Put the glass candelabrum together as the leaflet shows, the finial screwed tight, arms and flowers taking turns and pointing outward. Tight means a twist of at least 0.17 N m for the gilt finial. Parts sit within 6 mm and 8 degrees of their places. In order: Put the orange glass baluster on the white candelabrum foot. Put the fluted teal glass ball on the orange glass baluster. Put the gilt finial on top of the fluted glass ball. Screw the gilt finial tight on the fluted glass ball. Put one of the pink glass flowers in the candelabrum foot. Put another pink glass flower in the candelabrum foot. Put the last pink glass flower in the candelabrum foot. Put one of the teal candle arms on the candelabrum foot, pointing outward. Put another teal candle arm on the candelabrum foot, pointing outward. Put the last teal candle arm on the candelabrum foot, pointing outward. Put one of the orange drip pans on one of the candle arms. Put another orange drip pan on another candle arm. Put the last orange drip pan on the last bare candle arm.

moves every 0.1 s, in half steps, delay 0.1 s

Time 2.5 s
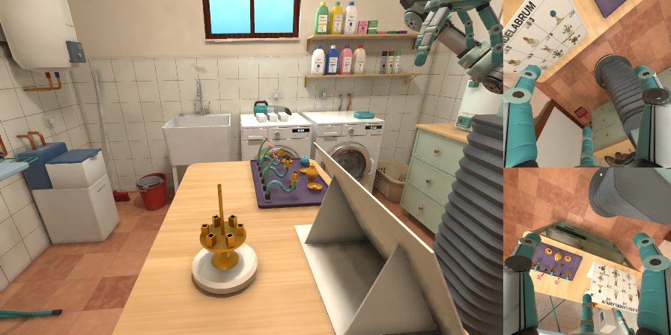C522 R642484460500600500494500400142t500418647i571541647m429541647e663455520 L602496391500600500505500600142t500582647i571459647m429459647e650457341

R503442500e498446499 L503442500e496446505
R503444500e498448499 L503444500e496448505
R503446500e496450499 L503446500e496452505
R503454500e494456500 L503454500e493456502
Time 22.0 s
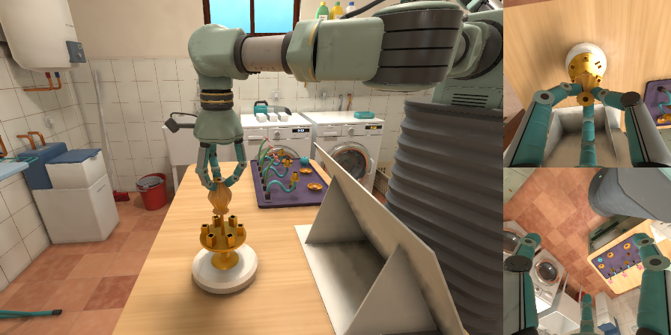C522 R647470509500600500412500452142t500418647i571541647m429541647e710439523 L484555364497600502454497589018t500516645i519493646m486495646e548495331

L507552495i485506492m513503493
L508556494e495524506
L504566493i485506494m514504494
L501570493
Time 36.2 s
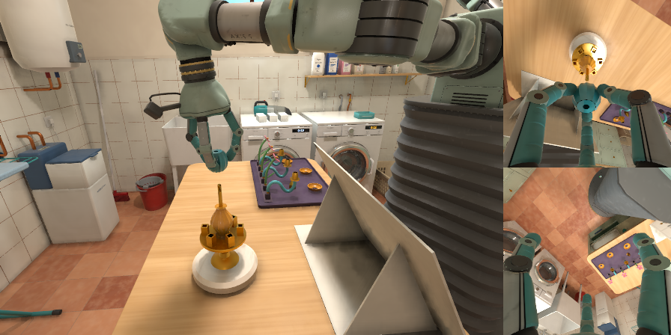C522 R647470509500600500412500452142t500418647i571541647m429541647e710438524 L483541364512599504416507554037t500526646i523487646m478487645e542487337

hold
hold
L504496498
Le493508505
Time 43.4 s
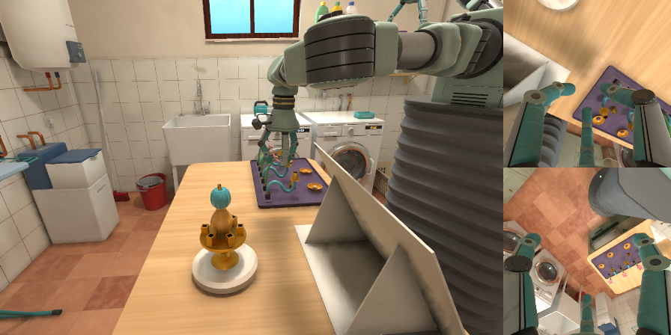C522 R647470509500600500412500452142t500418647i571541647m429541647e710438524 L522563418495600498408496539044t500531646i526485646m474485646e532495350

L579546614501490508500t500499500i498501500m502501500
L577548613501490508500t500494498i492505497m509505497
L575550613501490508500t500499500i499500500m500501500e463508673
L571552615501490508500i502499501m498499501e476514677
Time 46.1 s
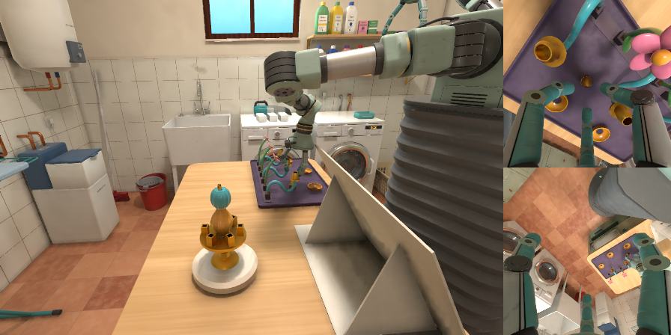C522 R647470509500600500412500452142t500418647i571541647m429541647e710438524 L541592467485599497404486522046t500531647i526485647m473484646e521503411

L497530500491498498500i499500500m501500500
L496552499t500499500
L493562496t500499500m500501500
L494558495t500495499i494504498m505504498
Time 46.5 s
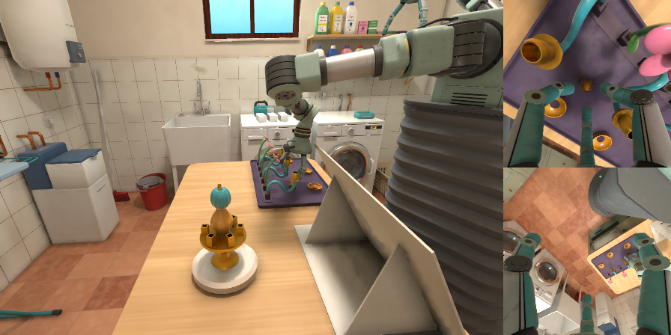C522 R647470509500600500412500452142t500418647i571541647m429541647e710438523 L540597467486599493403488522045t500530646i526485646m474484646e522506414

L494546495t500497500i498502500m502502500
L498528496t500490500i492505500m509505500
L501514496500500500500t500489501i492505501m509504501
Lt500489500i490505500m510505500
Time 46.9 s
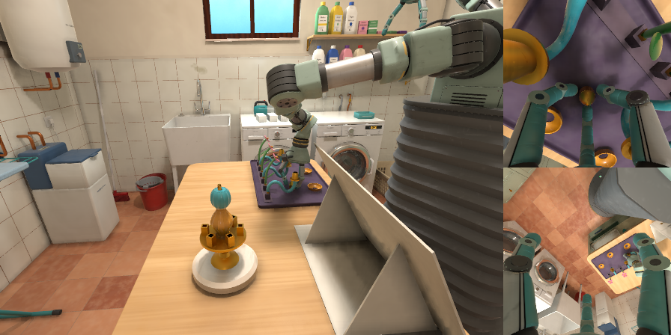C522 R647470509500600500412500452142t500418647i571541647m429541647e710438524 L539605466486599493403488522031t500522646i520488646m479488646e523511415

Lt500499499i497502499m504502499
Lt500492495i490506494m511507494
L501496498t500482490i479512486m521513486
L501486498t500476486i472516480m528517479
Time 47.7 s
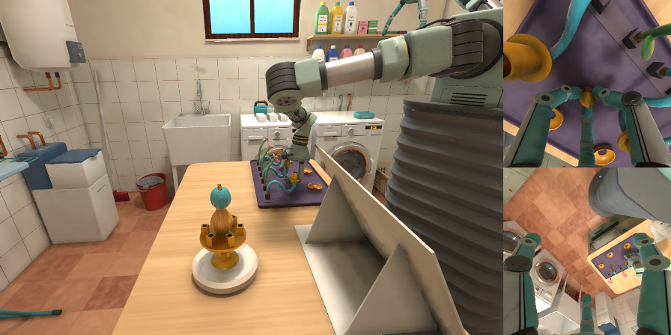C522 R647470509500600500412500452142t500418647i571541647m429541647e710438524 L539602466486599493403488522020t500518646i515491645m484490646e523510414

Lt500481489i478514485m523515484e499492502
Lt500478488i476515483m525516482
Lt500477487i475516481m527517480
hold
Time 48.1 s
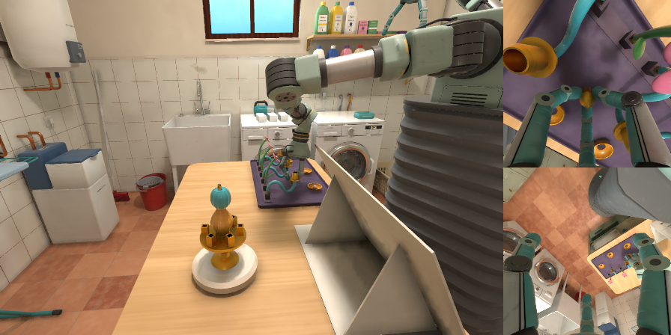C522 R647470509500600500412500452142t500418647i571541647m429541647e710438524 L539600466486599493403488522019t500517645i515491645m484490645e522507414

hold
L513484498499498502500
L524470497497494503500
L546458492498484506500
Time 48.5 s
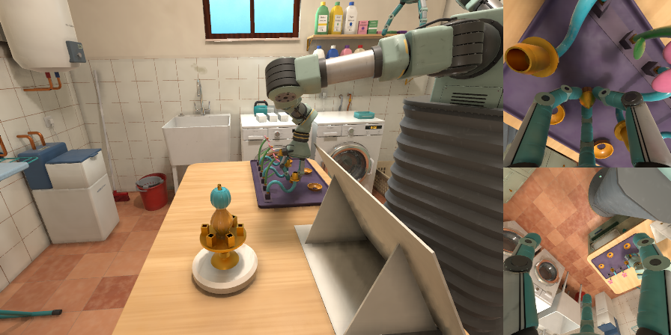C522 R647470509500600500412500452142t500418647i571541647m429541647e710438524 L540599466486599492403488521019t500517645i514491645m484490645e522507414

L561452486498474506500
L557444473499464507500
L536432460500460506500
L504420443503456505500
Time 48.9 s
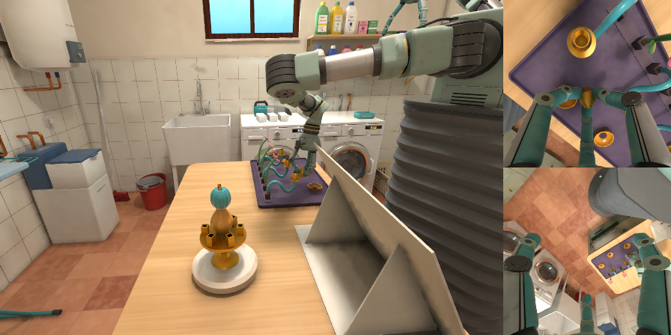C522 R647470509500600500412500452142t500418647i571541647m429541647e710438523 L548591463484598489401485507019t500517645i514491645m484490645e522505416

L477412428506452502500i476517482m526518480
L458410417507452501500
L446416412506452500500
L440424407506452500500
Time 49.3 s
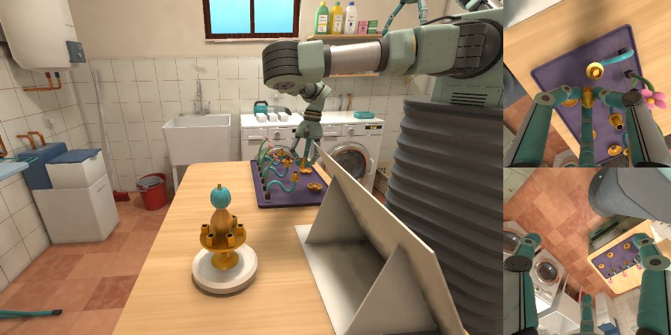C522 R647470509500600500412500452142t500418647i571541647m429541647e710438524 L544577452486598488404483479019t500518645i514491645m484491645e520499403

L437432404506452500500
L437440402506452500500
L436448399506452500500
L433452396504452498500
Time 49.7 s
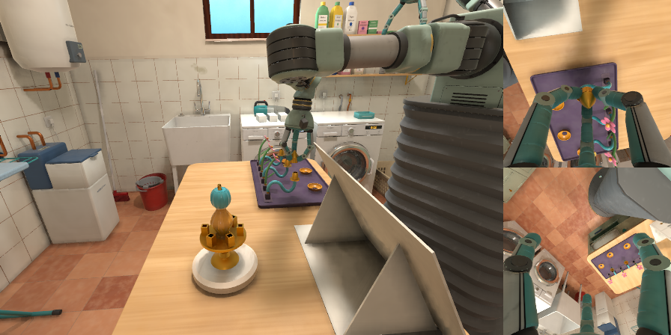C522 R647470509500600500412500452142t500418647i571541647m429541647e710438524 L533566436490599489413485453019t500518646i514491645m484491645e521494378

L432454395504452498500
L432454395504452498500
L430454396504452498500
L430454396501454498500e549510418
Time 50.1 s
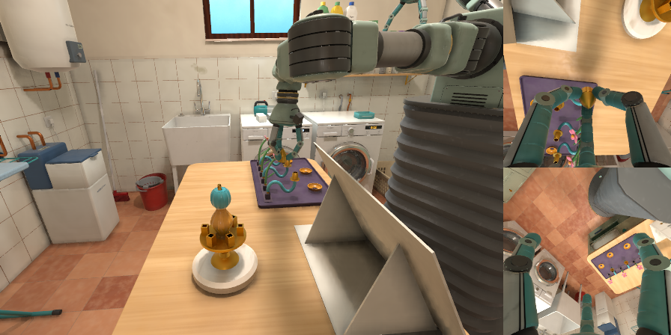C522 R647470509500600500412500452142t500418647i571541647m429541647e710438524 L521559418494599489429488430019t500518646i514491645m484491645e529493357

L430456396501454498500e544512433
L429456395501454498500i477517482m525519480e539514444
L429458395501454498500e534506453
L430460394501452498500
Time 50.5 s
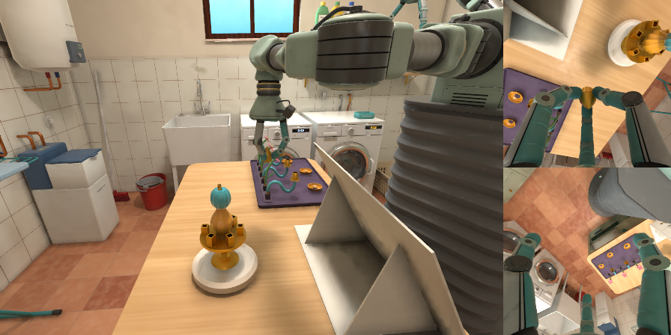C522 R647470509500600500412500452142t500418647i571541647m429541647e710438524 L509552401498599490451490414019t500518646i514492645m484491645e537495343

L430462394500452497500
L430462394500454497500
L432464395498454499500
L437468402498458499500
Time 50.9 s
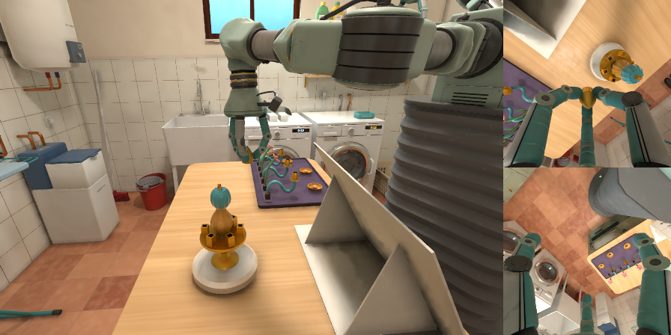C522 R647470509500600500412500452142t500418647i571541647m429541647e710438524 L496546383504600491476492403019t500518646i514492645m484491645e542495337

L444472411498462499500
L454480427498468499500e492492506
L464488443498476499500i478517483m525519480e492498509
L477498459497482500500e489502509
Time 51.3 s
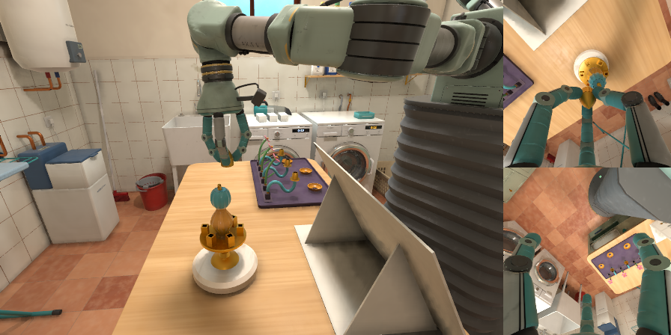C522 R647470509500600500412500452142t500418647i571541647m429541647e710438524 L487542369507599491497492400019t500518646i514492645m484491645e542492336

L485502474497488500500
L494506485
L498506493
L501504496
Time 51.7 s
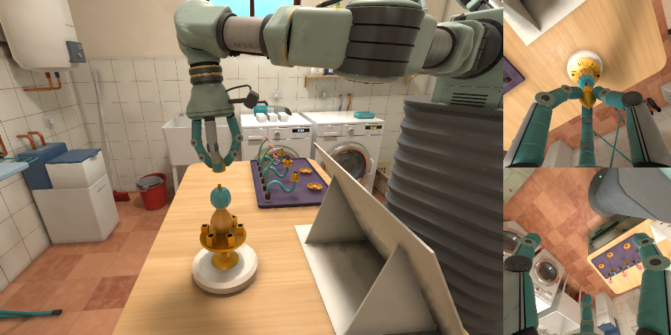C522 R647470509500600500412500452142t500418647i571541647m429541647e710438524 L484543364508599491504491401019t500518646i514492645m484491645e542492337

hold
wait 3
Li479517484
hold
hold
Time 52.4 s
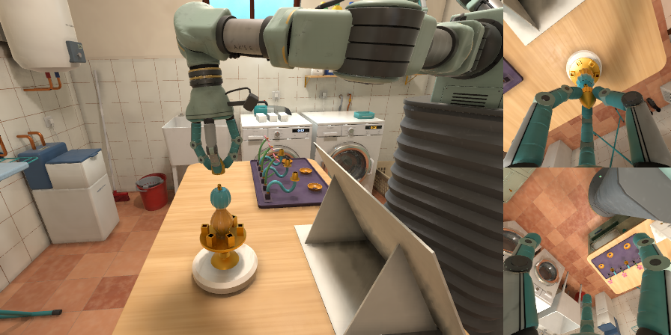C522 R647470509500600500412500452142t500418647i571541647m429541647e710438524 L483544364508599491504490401019t500518646i514492645m484491645e542493337

L503508500500500503500
L503520503
L503528503500500503500
L503528503500500503500
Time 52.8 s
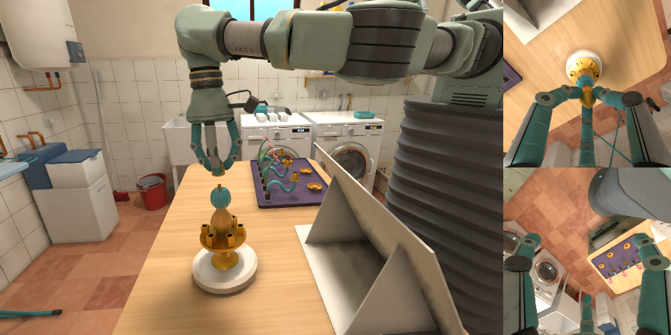C522 R647470509500600500412500452142t500418647i571541647m429541647e710438524 L483546364507599491504490401019t500518646i515492645m485491645e542493337

L503524500
L503518500t500477486m524520480
L504512498
L504510498
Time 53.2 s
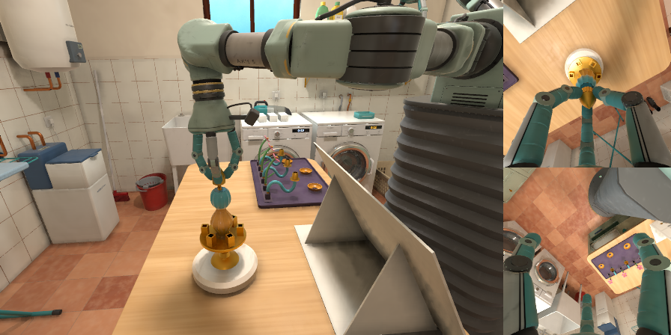C522 R647470509500600500412500452142t500418647i571541647m429541647e710438524 L483550365506599491504490401019t500518646i515492645m484491645e542495337

L504508498
L503508500
hold
Lt500476486i479516485m524519481
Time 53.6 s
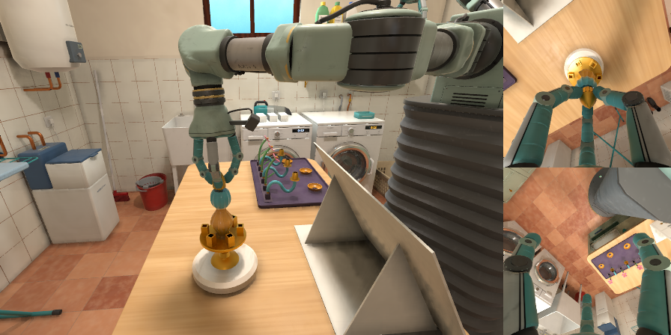C522 R647470509500600500412500452142t500418647i571541647m429541647e710438524 L483553365506599491504490401019t500519645i515492645m484492645e542495337

hold
L504498498
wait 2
L504498498500502500500t500487494i489509494m513511492
L504498498502496501500t500501500i499500500m501500500
L504498498503466505500t500501500i501499500m499499500e501512498
L504498498504428511500t500502500i502499500m498499500
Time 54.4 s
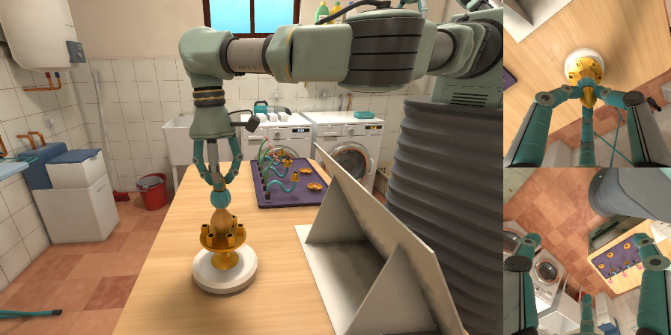C522 R647470509500600500412500452142t500418647i571541647m429541647e710438524 L483553365506599491505491401022t500521646i515492645m483491645e542495337

L504500498505400512500t500503500i503498500m497499500e509530492
L504498498505388512500t500508500i508495500m493497500
L504498498507386511500t500508500i508495501m493496500
L504496498508388509500t500505500m494496501e510536495
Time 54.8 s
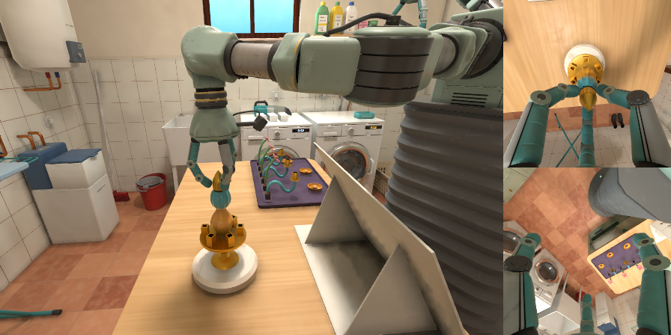C522 R647470509500600500412500452142t500418647i571541647m429541647e710438524 L483553365502600496557495418034t500527646i521489645m478488645e544499335

L504496498506388508500i503498501m497498501
L506496500505394504500i502498501
L503498500502424501500
L503498500500458500500t500497500i497501500m503502500
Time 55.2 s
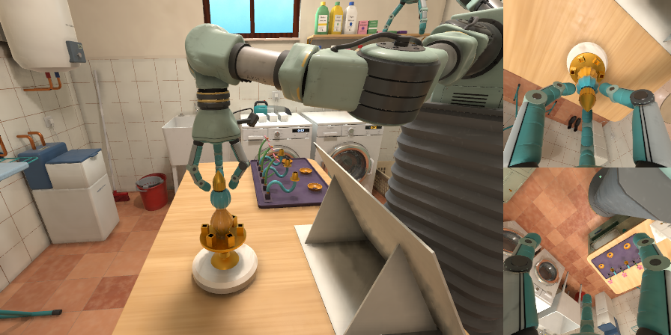C522 R647470509500600500412500452142t500418647i571541647m429541647e710438524 L484553365500600500595500468043t500530646i525486646m474485646e546505334

Lt500489500i490506500m510506500
Li490506500m510506500
Lt500489500i490506500m511506500
Lt500498500i497502499m503501499
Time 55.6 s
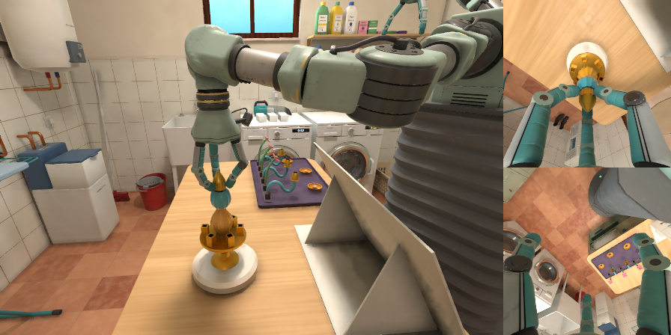C522 R647470509500600500412500452142t500418647i571541647m429541647e710438524 L483554365500600500598500479024t500520646i517490647m482490647e546506334

Lt500494496i490506494m512506493
Lt500487492i482510488m520511487
Lt500485492i480511487m522513486
L504494501502506501500t500486493m521512487
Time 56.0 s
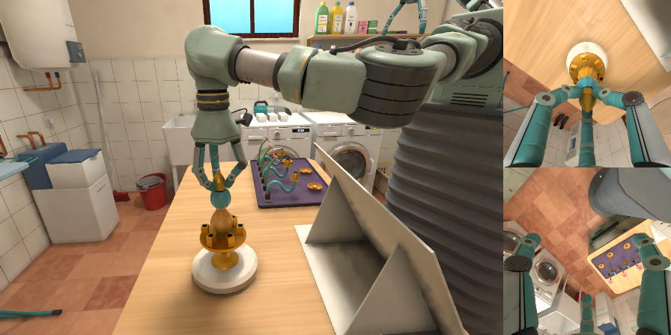C522 R647470509500600500412500452142t500418647i571541647m429541647e710438524 L483554365500600500598500479020t500518645i515492645m483491646e546506334

L506494500502538501500
L506494500500574500500e497488500
L504494498500608500500t500485492i480510487m522513485
L503494500500628500500t500486493i482510489m521512487
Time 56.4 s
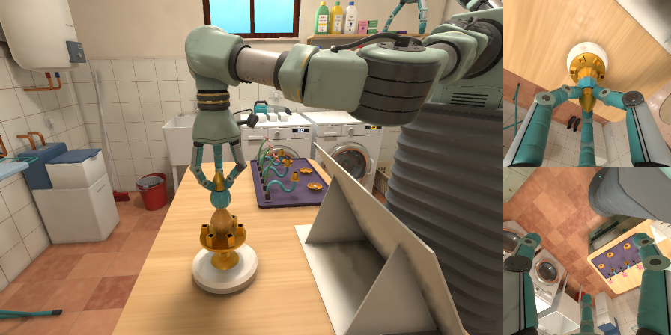C522 R647470509500600500412500452142t500418647i571541647m429541647e710438524 L483554365500600500590500455020t500518645i514492645m483491646e547505333

L503494500500638500500e498476499
L503494500500642500500t500484491i479511486m524513484
L503494500500642500500t500481490i476512484m526515482
L502494501500642500500t500479488i473513481m529516479e496476502
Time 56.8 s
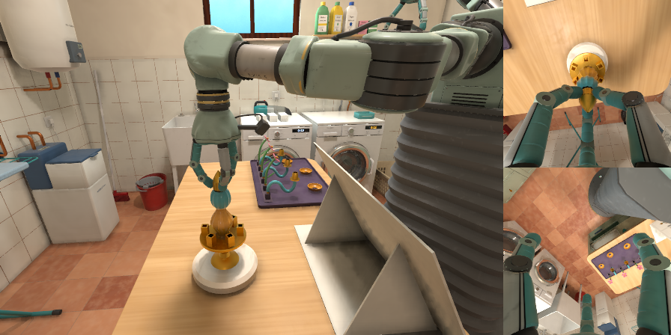C522 R647470509500600500412500452142t500418647i571541647m429541647e710438524 L484554364500600500531500405019t500518645i514492645m484491646e547501333

L502494501500642500500
L502494501502642501500
L503494503500642500500e495478503
L503494503500642500500
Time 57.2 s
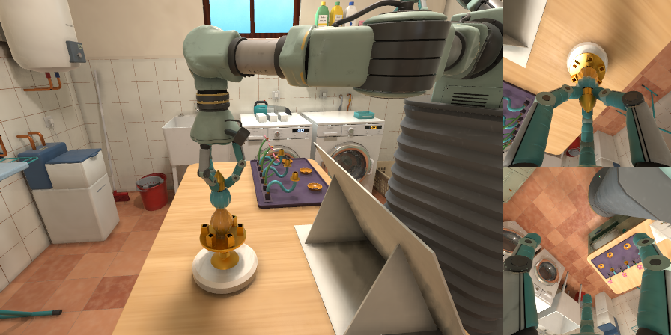C522 R647470509500600500412500452142t500418647i571541647m429541647e710439524 L483554364500600500452500412019t500518645i514493645m484491646e547497332

L503494503500644500500
L503494503501644498500e496480505
L505494504501644498500
L505494504500642500500
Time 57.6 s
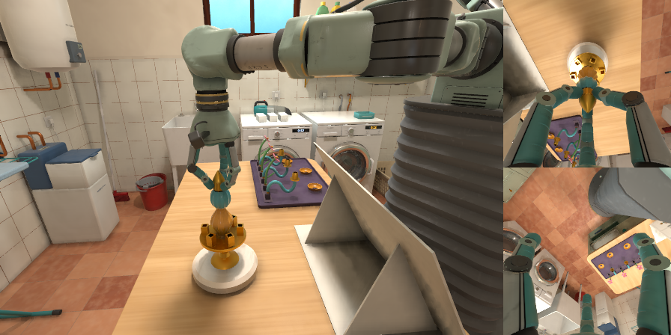C522 R647470509500600500412500452142t500418647i571541647m429541647e710439524 L483554364501600500403501476019t500518645i514493645m484491646e546493332

L505494504500642500500e497486503
L506494502500642500500
L505494504501642498500
L506494502501644498500i473512481m528518479e496486505
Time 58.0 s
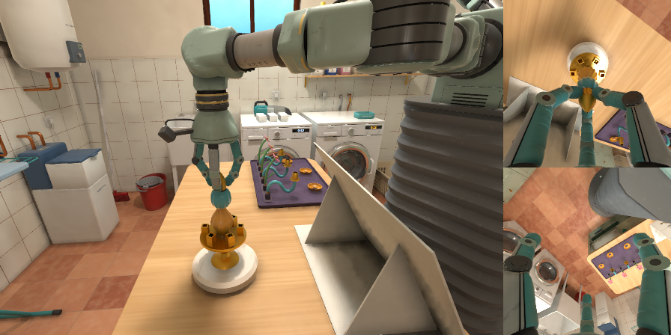C522 R647470509500600500412500452142t500418647i571541647m429541647e710439524 L483554364500600499417501555019t500517645i515493645m484491646e546490333

L506494502501644498500
L506494502502642501500
L506494502502642501500e497486503
L506494502500642500500
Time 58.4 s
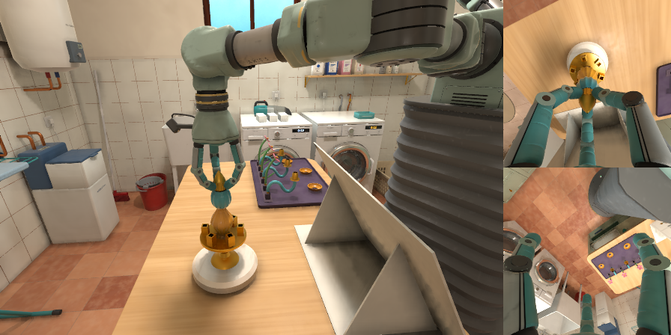C522 R647470509500600500412500452142t500418647i571541647m429541647e710439524 L483554364500600499484501599019t500517645i514492645m484491646e546487333

L507494501500642500500
L507494501501642498500e495486506
L506494500501634498500
L506492500500618500500e497496503
